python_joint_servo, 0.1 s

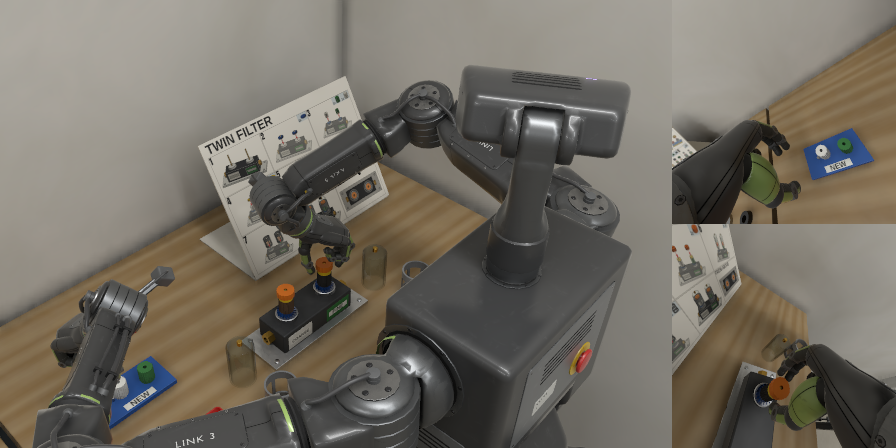R joints 98 13 -115 85 -83 104 -5, 459 -130 946, 0 0 -100, -28 -96 0, 39, tips 15 19 124, 24 74 125, 6 74 125, -10 41 66, -22 39 59. L joints 87 63 -94 108 53 -64 65, 528 306 970, 0 0 -100, -99 -17 0, 47, tips 15 -16 124, 24 -78 125, 6 -77 125, -10 -40 66, -22 -39 60. Torso joints 455. Base. Camera -261 610 1862, 53 -57 -62, -73 -69 1
right.servo_j([1.715, 0.232, -2.008, 1.491, -1.451, 1.821, -0.092])
right.gripper.move(0.039)
right.move_thumb(0.015, 0.019, 0.124)
right.move_index(0.024, 0.074, 0.125)
right.move_middle(0.006, 0.074, 0.125)
right.move_ring(-0.010, 0.041, 0.066)
right.move_little(-0.022, 0.039, 0.059)
left.servo_j([1.512, 1.104, -1.649, 1.890, 0.920, -1.121, 1.133])
left.gripper.move(0.047)
left.move_thumb(0.015, -0.016, 0.124)
left.move_index(0.024, -0.078, 0.125)
left.move_middle(0.006, -0.077, 0.125)
left.move_ring(-0.010, -0.040, 0.066)
left.move_little(-0.022, -0.039, 0.060)
torso.move(0.455)
base.move(0.000, 0.000, 0.000)

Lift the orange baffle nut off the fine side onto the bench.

right.servo_j([1.666, 0.227, -1.972, 1.293, -1.248, 1.865, 0.189])
right.gripper.move(0.040)
right.move_little(-0.021, 0.039, 0.059)
left.servo_j([1.513, 1.104, -1.649, 1.891, 0.922, -1.123, 1.133])
left.move_ring(-0.010, -0.040, 0.067)
left.move_little(-0.021, -0.039, 0.059)
